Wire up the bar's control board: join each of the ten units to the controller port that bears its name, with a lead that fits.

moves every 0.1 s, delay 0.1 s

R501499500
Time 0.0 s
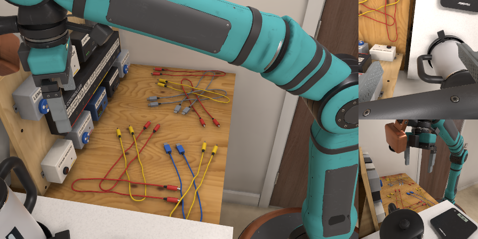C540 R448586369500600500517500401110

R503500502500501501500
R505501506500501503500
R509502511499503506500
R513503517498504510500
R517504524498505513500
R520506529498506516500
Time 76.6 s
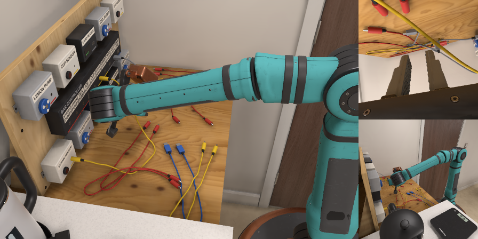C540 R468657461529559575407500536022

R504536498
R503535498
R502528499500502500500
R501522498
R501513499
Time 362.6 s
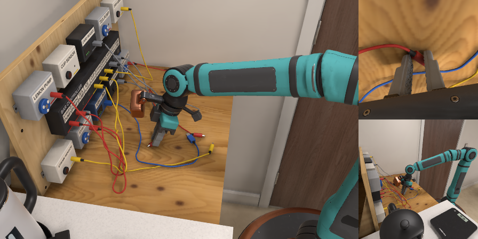C540 R477678442463593494516500401018

R500500499500493500500
R500500498500490500500
R499500498500487500500
R499500497501484500500
R499500497501483500500
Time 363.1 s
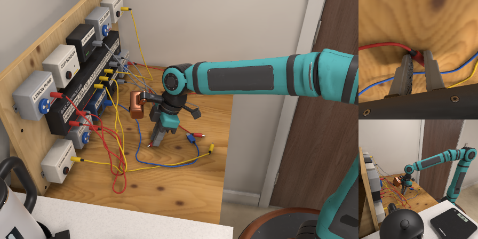C540 R476678441464593490527500404017

R499500497500482500496
R499500498500482500500
R499500498499482500500
R499500498498486504500
R499500498496490508500
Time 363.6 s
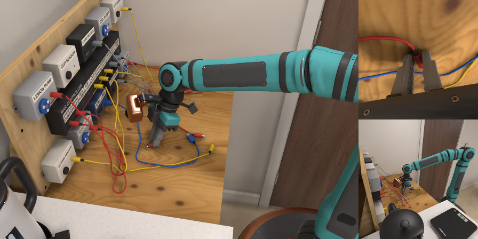C540 R476678441467593482548500413014

R500499499493495512500
R500499499492497514500
R500498500491499515500
R501498500490500515500
R501497500490500515500
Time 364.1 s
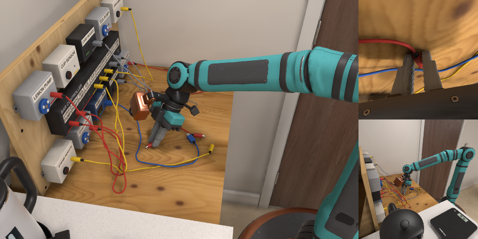C540 R475678440455584471554500416014

R501498499490500515500
R501498499491500514500
R501498499491500514500
R501498499492500512500
R501498499493500511500
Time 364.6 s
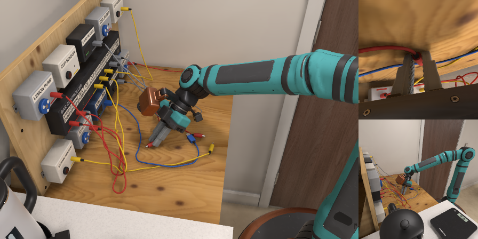C540 R475678440440570461554500416014

R501498500495500508500
R501499500496500506500
R501498499
hold
hold
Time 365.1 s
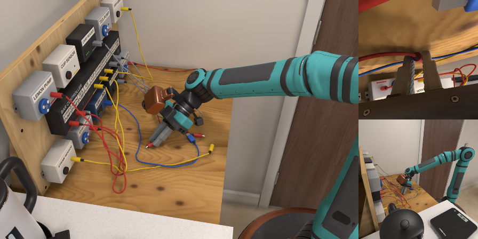C540 R475678440434562457554500416013

hold
R500499499
R499499499
hold
R499498499
hold
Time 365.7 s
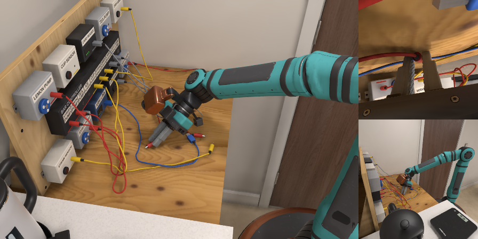C540 R475678440434561457554500416013

R500498499500500501493
R500499499500500501493
R501499499500500500494
R501499499500500500494
R501498499500500500494
hold
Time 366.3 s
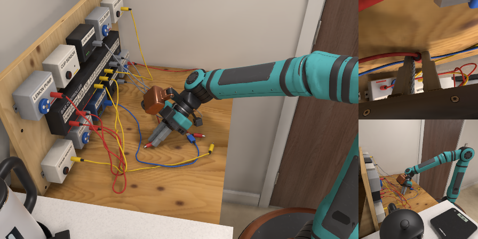C540 R474677440434561457554500416012

hold
R501494499
R501489499
R501480499
R501473499500501500500
R499465500500504500500
R497460499500509500500
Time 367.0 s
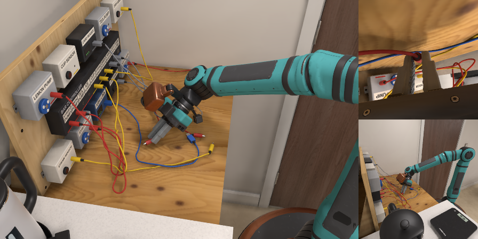C540 R474673440434561457554500416012

R494458500500514500500
R492459500500518501500
R490463501500521501500
R489465501500522501500
R487468501500523500500
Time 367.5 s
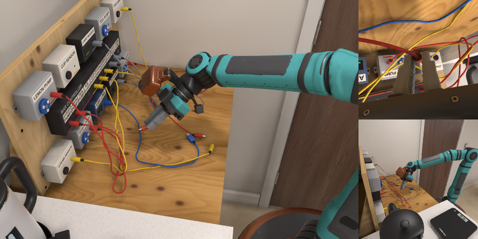C540 R472659440427561469539499408012

R485470501501523500500
R480472502501523500500
R474475503501522501500
R467479504500521501500
R461483505500519501500
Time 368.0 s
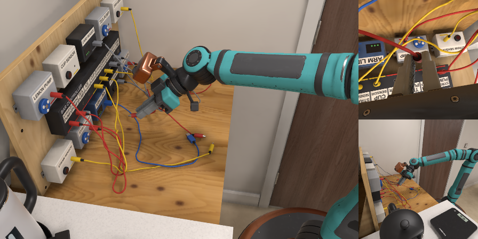C540 R465648441422562492510499401012

R458488505500517501500
R456490506500515501500
R457493505500513501500
R460493505500511501500
R465496505
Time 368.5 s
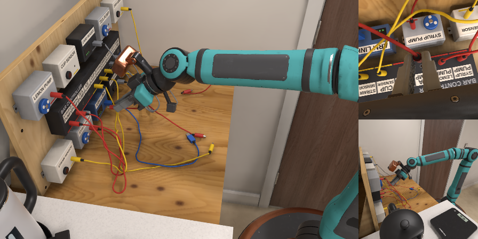C540 R449643443422562509488499401012

R471496504501504500500
R477498504501502500500
R483498503
hold
R496498500
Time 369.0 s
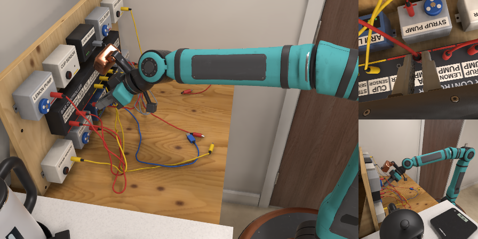C540 R438643445423562515481500402012

hold
hold
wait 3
R500498500
R498498500
R497499501
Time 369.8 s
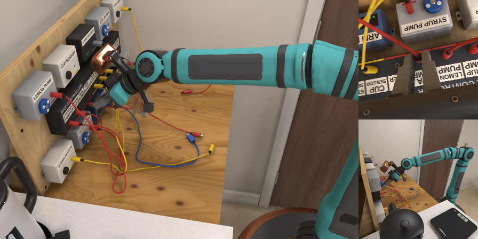C540 R436643446422561515481500402012

R496499500
R496499501
R496499500500500501500
R496499500
R497499500
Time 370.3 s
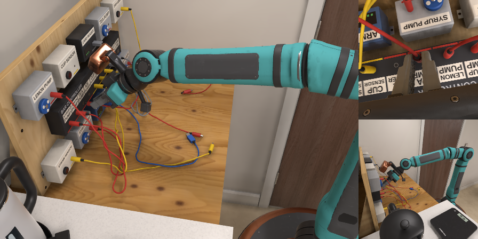C540 R434643446422561515481500402012

hold
hold
hold
hold
hold
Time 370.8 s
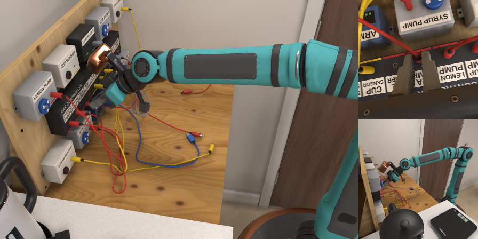C540 R433643446422561515481500402012

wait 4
R500498500
R499498500
R498498500
R498499500
R497499500
R497499500
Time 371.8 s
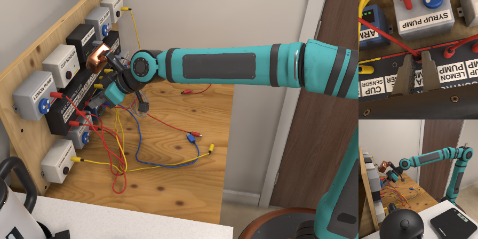C540 R433643446422561515481500402012

R496498500
hold
R497499500
hold
hold
R497499500
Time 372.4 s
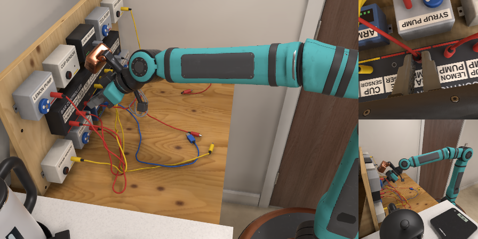C540 R432643446422561515481500402012

hold
R496499500
R495499501
R494499501
R493499501
R493499501500501501500
R494499501
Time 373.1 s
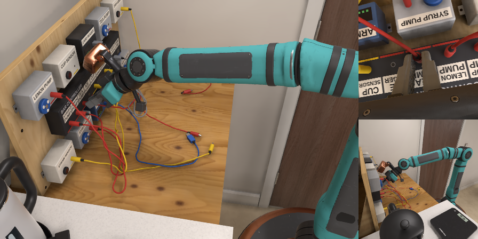C540 R431643447422561515481500402012

R494499501
hold
R494499501
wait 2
R496499501
hold
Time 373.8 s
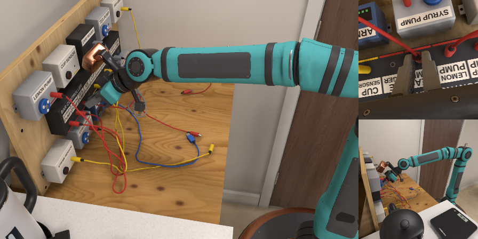C540 R430643447423562515480499402012

R498499500
R499499500
R500499500
R501499500
hold
R502499499
hold
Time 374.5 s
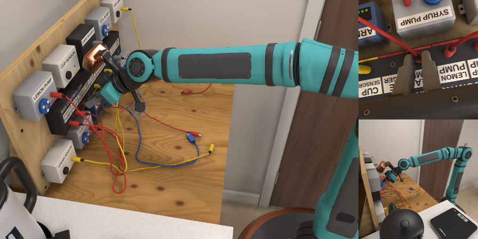C540 R430643447422561515480499402012

hold
R502499499500500500515
R502499500500500500509
hold
hold
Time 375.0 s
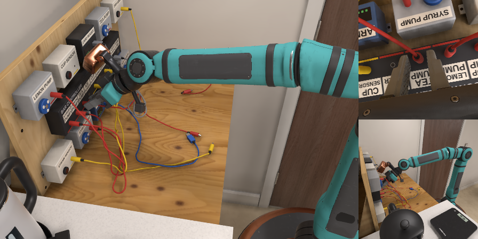C540 R430643447422561515480499402021

R501498499
R503496499
R506494498
R510491498
R513489497
R515486497
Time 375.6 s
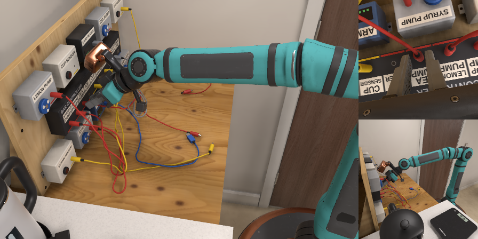C540 R432642447422561515480499402021

R516485496
R516485496
R514487497
R511489497
R509491498
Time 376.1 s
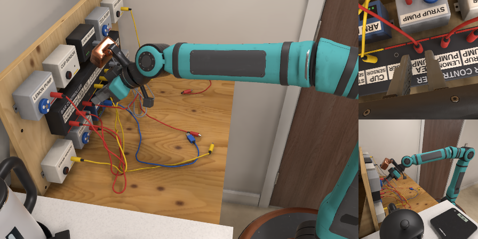C540 R437637446422561515480499402021

R506494498
hold
hold
hold
R506497499500502499497
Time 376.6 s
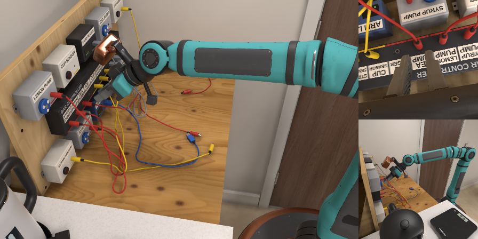C540 R439635445422561515480499402021

R511496500500505498507
R519495500499509497500
R525495500499513496500
R531494500498516495500
R535493500498519495500
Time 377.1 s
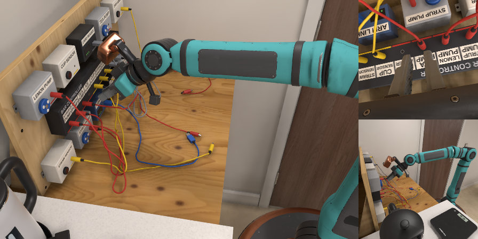C540 R443635445425563520473499404018

R539493500498521494500
R542492500498523494500
R545491500497524494500
R545491500497525494500
R543492501496525494500
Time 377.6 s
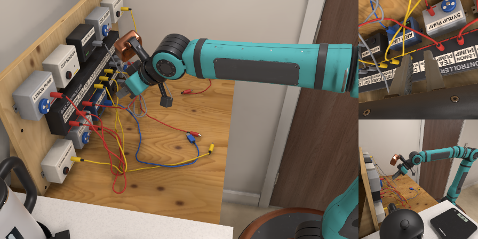C540 R457633445438569537448499414018

R539495501496525494500
R534497502496525495500
R529500502496525496500
R524503503497525496500
R521505503497526497500
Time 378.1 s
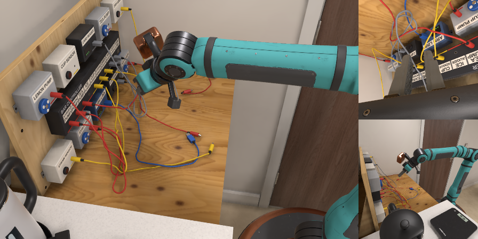C540 R472631445457575550424499435018

R519506503497526497500
R518506503496526497500
R518506502496525498500
R517507502496525498500
R518507502496525498500
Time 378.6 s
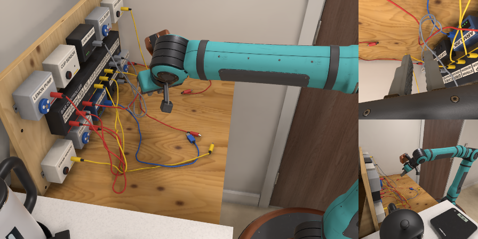C540 R479633447478578558407499465018

R517507502496525498500
R517507501496525499500
R517506500496526499500
R517506500496526500500
R517506500496526500500
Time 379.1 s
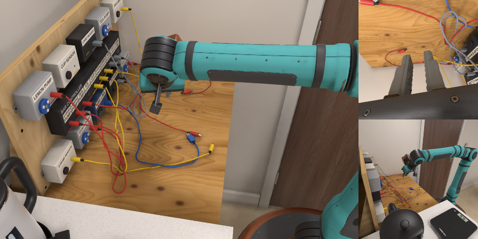C540 R485636447498582558400500497018

R516507501496525500500
R516507500496525500500
R516506500496525500500
R516506500496525501500
R516506500496525501500
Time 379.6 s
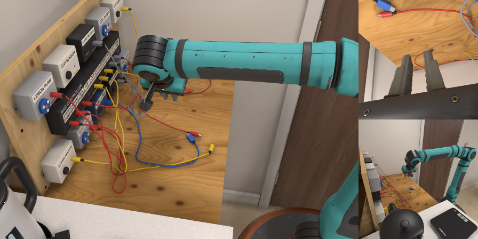C540 R491639447516585551405500530018

R516506500496525501500
R516506499496525502500
R516506499496525502500
R516506499497525502500
R515506499497525502500
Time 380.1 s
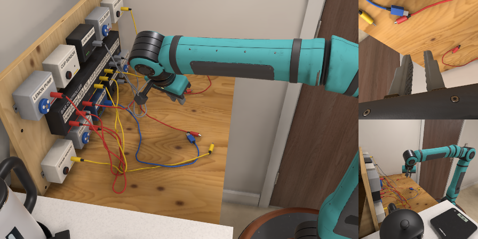C540 R497642447529588539420500560018

R514506499497525502500
R514506499497526503500
R514505499498525503500
R514505498498525503500
R514505498498525503500
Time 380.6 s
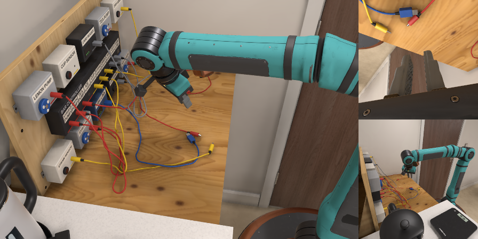C540 R502645447536590524444500583018

R513506498498525504500
R513506499498526504500
R513507499499525504500
R512509500499525503500
R511512500500525503500
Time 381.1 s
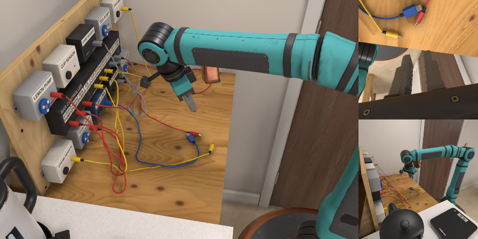C540 R506647447538592510475500597018

R510518501500525503500
R509522502500525503500
R507527503500525502500
R505529503500525502500
R504531503500524502500
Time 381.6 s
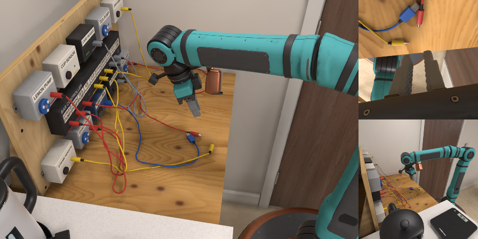C540 R510654447535594497508500600018

R504531503500522502500
R503532502500518502500
R503532502501514501500
R502529501
R502524500
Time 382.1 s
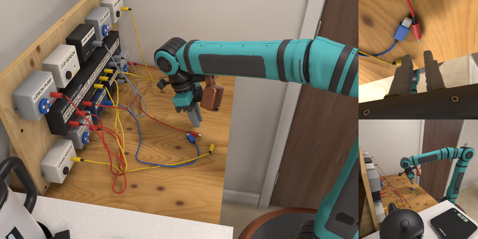C540 R511667449531594488535500594018

R502515500
R501508499
hold
hold
hold
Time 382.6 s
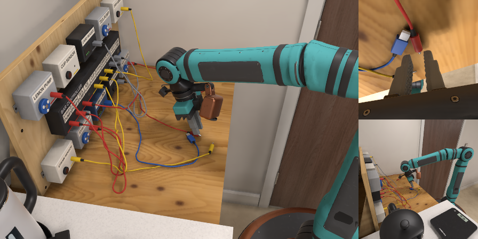C540 R511674449531594488538500592018

R502500500
R503501500
R505504500500500501500
R505506500
R504509500
R501511500
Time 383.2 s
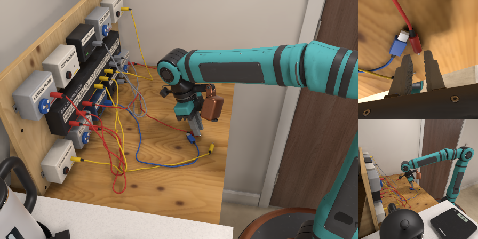C540 R512675449530594488538500592018

R497509501
R493506502
R491502503
R491501503
R493500503
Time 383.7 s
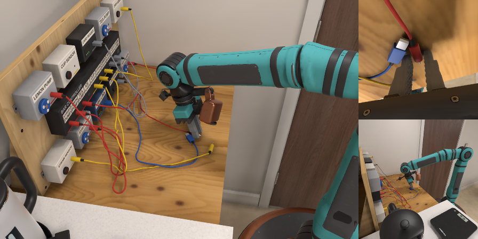C540 R510678450530595488538500592018

R495500502
hold
hold
hold
hold
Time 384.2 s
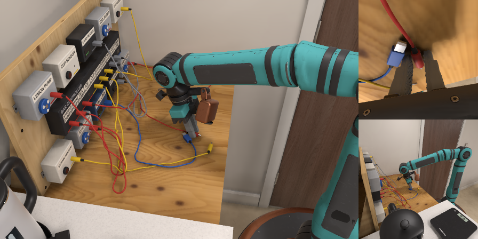C540 R508678451530595488538500592018

R501499499500500500482
hold
hold
hold
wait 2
R501493499
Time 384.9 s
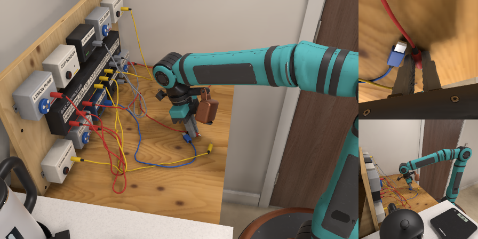C540 R508679451530594487538500592012

R501488500
R500479500
R500473500500498500500
R498469502500492500500
R497470503500485500500
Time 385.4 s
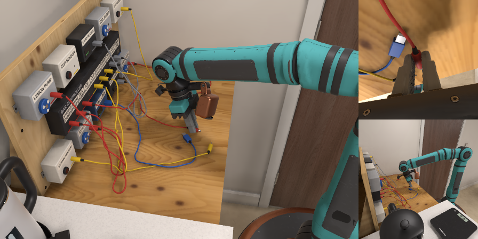C540 R508673451530595488537500593012

R495474505500480500500
R494479506500478500500
R494483507500477500500
R494485507500477500500
R494486507500476500500
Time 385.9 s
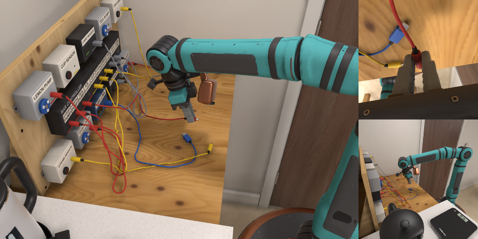C540 R505664453532595496512501599012

R493485507500476500500
R493485506501476500500
R493485506501477500500
R493486506501477501500
R493486507500477501500
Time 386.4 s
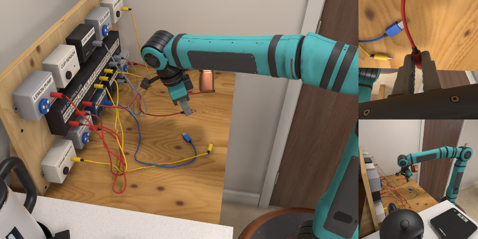C540 R503659456532594506481500598012

R493486507500476501500
R493486508500476500500
R493487509500476500500
R494487510501477500500
R494488511501477500500
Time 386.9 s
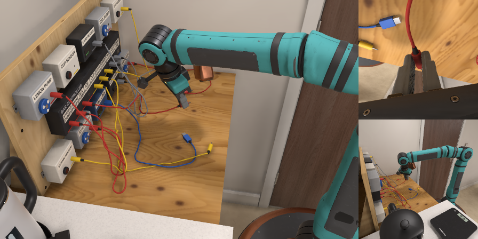C540 R500654459529595515451501587012

R494488511501477501500
R494488512500476501500
R494488513500476501500
R495488513500476500500
R495489512501476500500
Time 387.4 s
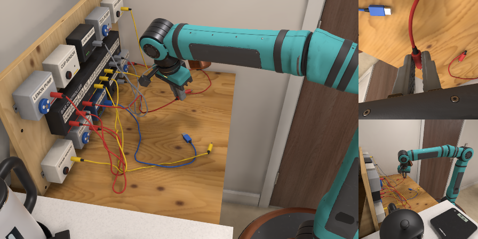C540 R497650464522595523427500568012

R494489512501477500500
R494488512501477501500
R494488512501477501500
R494488513500476501500
R494488512500476500500
